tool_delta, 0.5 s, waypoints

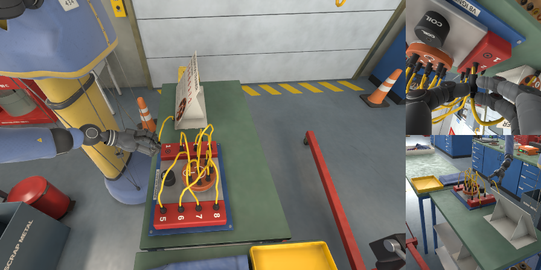R -202 647 518, 75 59 30, -46 15 88, 8, tips 0 -17 159, 15 14 161, -15 13 160. Base. Camera 808, -1 75 66, 100 1 0

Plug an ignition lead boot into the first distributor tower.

R509398513540471526492t500519487i500483490m500486492 B500500500
